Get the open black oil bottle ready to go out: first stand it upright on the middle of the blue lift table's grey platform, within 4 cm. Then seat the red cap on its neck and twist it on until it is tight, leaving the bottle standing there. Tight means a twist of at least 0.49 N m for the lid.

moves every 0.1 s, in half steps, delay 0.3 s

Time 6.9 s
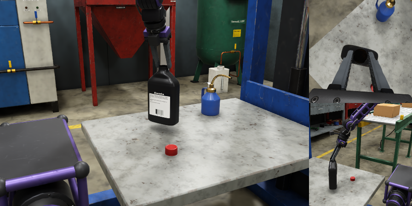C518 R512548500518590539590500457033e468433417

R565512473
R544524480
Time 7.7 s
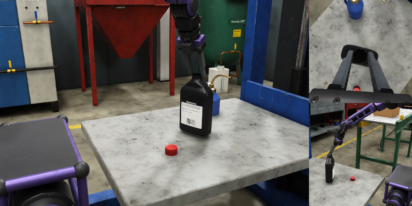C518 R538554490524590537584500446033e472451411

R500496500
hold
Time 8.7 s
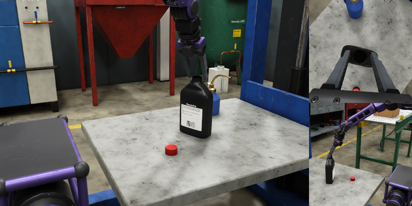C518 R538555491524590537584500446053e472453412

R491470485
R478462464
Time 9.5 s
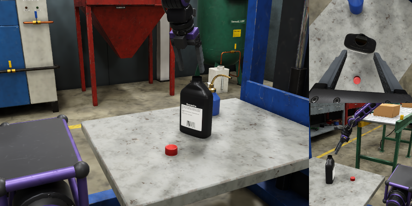C518 R530547478524590537584500446061e473434401

R470594455500498500500
R477602467
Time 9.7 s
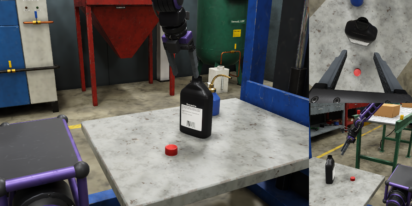C518 R524550469524589538585500447061e473429398

R482604473
R486602476e503574519
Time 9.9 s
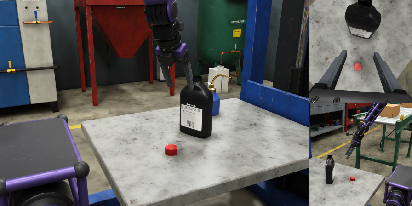C518 R520559462524589539585500448061e473431397

R487596478e503578511
R488578481
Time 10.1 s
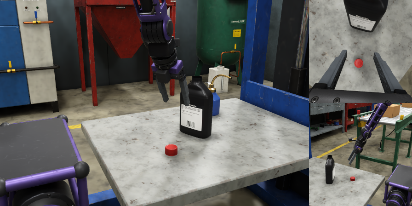C518 R517570458523589539585500448061e474438400

R491554487
R496528491
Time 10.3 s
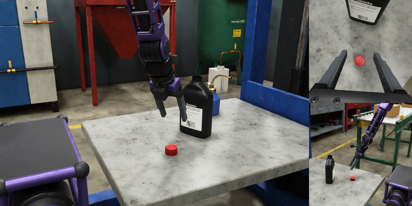C518 R516579456523589539585500448061e475446402

hold
hold
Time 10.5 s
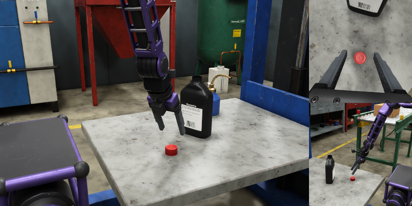C518 R514590453523589539585501448061e475454402

hold
R500514500
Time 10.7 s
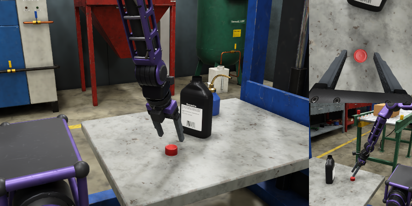C518 R514594452523589539585500448061e474457402

R500530498500500500497
R500538498500502500500
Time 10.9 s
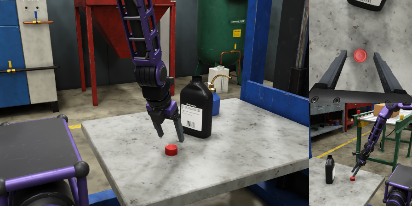C518 R514594452524589539585500448061e474457402

R502536500
R502528500
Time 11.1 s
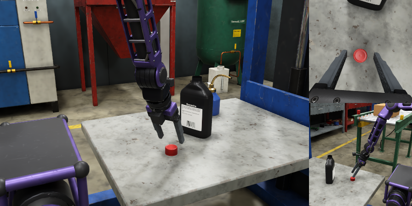C518 R514596452523589539585500448061e474458402

R502518500
R502512500
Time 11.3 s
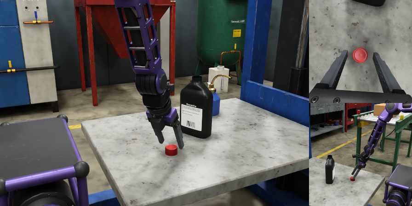C518 R514600452524589539585500448058e474462402

R502510500500500500497
R502506500
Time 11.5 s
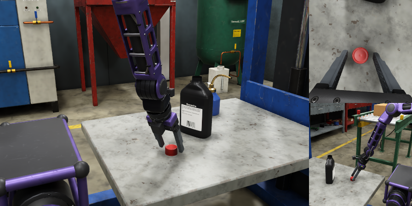C518 R514603452524589539585500447058e474466402

hold
hold
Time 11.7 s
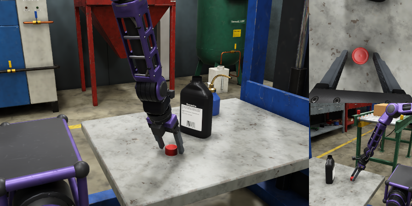C518 R514604452524589539585500447058e473468401

R500500500500500500460
R500500500500500500460
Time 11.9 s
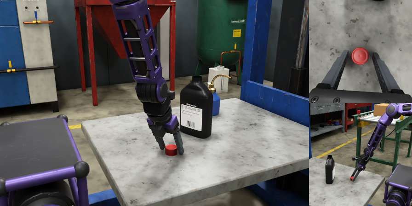C518 R514605453524589539585500447055e473469401

R500500500500500500460
hold
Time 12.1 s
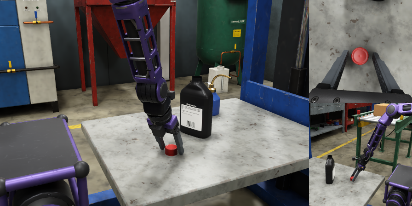C518 R514605453524589539585500448048e473469401

hold
hold
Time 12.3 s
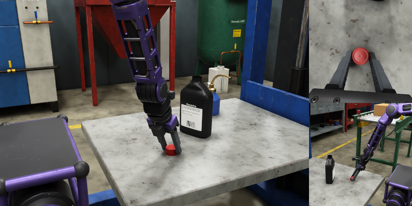C518 R514605453524589539585500448038e473469401

R500480502
R501456504
R506426508500494500500
R508408510500486500500
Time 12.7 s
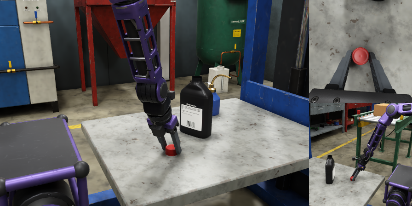C518 R514604453524589539585500447038e473469401

R509396513500480500500
R511394515500478502500
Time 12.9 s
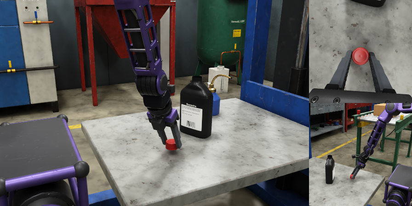C518 R515598453524589539585500448038e474463402

R515392514500478500500e504464402
R516392517500478500500e499468423
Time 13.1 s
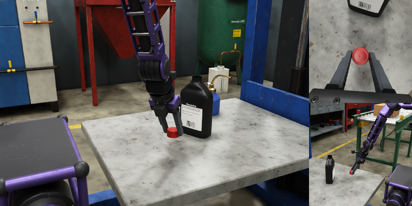C518 R516587454522589540588500453038e475455399

R518396525500478502500e495480437
R528402530501480502500e498494460
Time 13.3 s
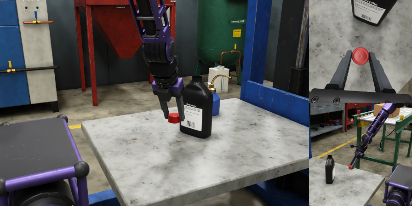C518 R517576456518589541592500460038e476450388

R537416542502480500500e501508490
R548432555500480500500
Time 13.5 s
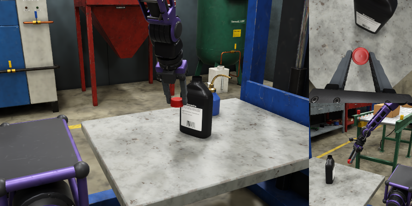C518 R518564458515589542595499468038e476446381

R558458566500480500500
R559480567500482500500
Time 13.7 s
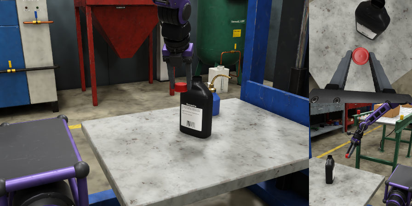C518 R522554462511589544597500476038e476445376

R546496553500486500500
R532502537500492500500
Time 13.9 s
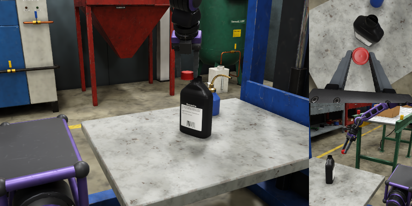C518 R528547469507589544599500483038e476447378

R518502519500496498500
hold
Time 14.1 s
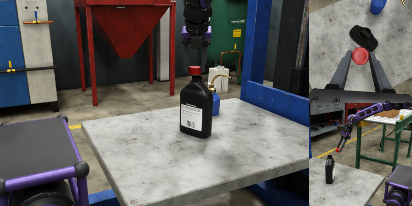C518 R534546476504589545600501490038e477454386

hold
hold
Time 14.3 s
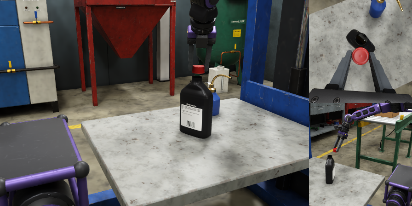C518 R537546479503589545600501493038e476458393

R499500514515500500500
R499500529527500499500
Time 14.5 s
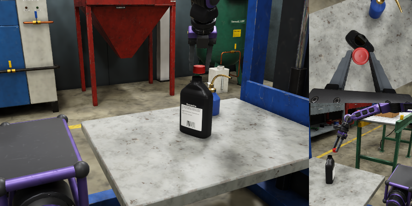C518 R537546480503589545600500493038e476459394

R500502533533500498500
R502504533532500498500
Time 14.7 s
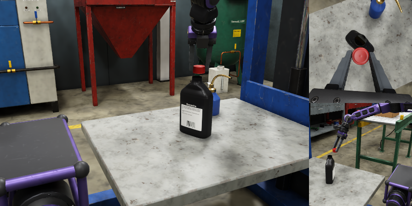C518 R537546480503589546600500493038e476459394

R504508526525502498500
R501510521517500498500
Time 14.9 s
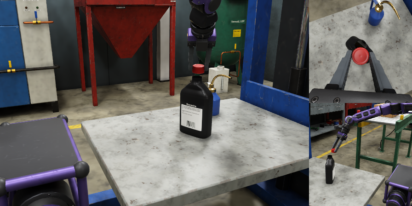C518 R537546484504583556600500493038e476462391

R500508515509500498500
R501508513
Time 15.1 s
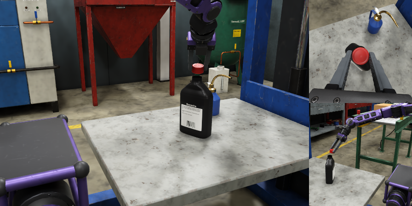C518 R537547487504576565600500493038e475467389

R501506511
R499508510
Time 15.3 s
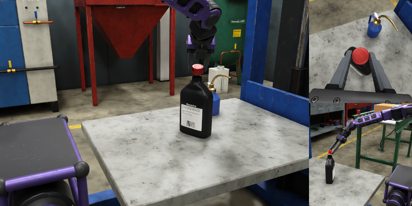C518 R537548489505572569600500493038e474471388

R500508508494500500500
R501510504487500501500
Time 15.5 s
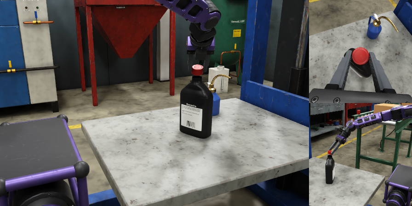C518 R537548490505572569600500493038e474473389

R500510502477500502500
R498510500468500502500
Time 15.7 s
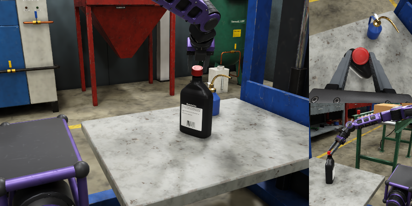C518 R537549491505572569600500493038e474473391

R498508500467500502500
R498506500470500503500
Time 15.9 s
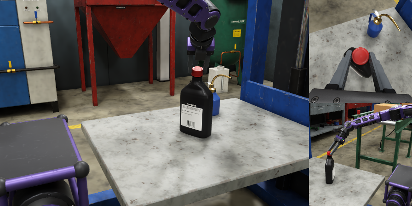C518 R537550491504577564600500493038e474472394

R500502500483500502500
hold
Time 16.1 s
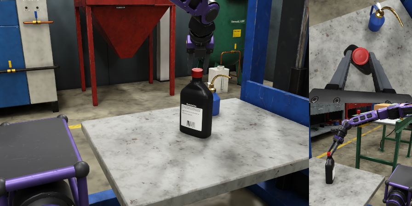C518 R537551491504584554600500493038e473469400

hold
hold
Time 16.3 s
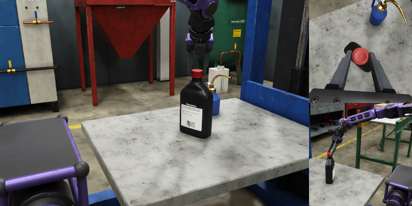C518 R537552492503589546600500493038e472467407

R499508498
R499516498500502500500
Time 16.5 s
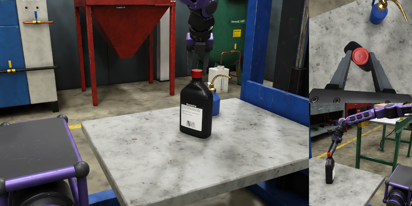C518 R537552491503589545600500493038e472467409

R497520497500510502500
R497522497497518503500
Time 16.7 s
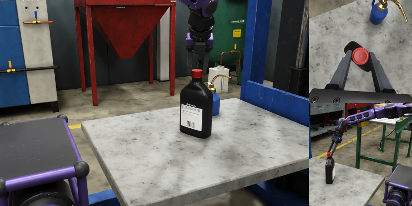C518 R537552491503589545600500493038e472467409

R497522497497530503500
R497522497498540501500
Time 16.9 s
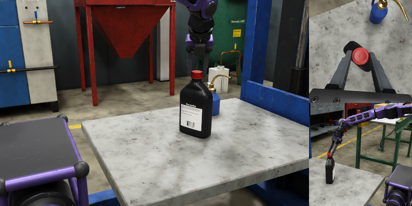C518 R537553491504589546600500491038e471468409

R496522499498550501500
R498522500497556503500
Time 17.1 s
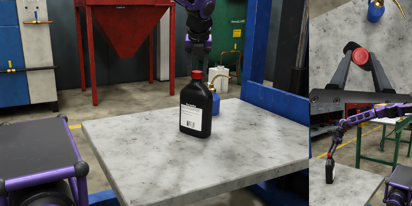C518 R537553491507589545599500483038e472467408

R496522501498564501500
R494522500496570501500
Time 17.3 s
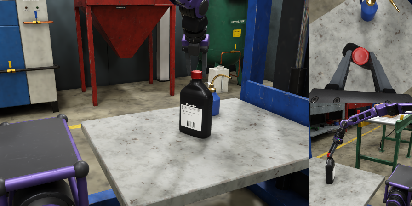C518 R537553491515589543594500467038e473463405

R494524500497574503500e464450592
R494524500497574503500e458474599
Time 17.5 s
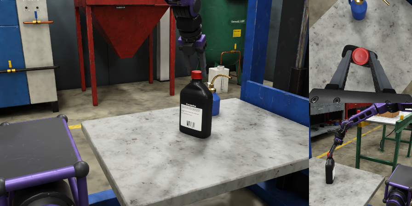C518 R538553491524589539585501447038e474457406

R492522500498574501500
R492522498498574501500
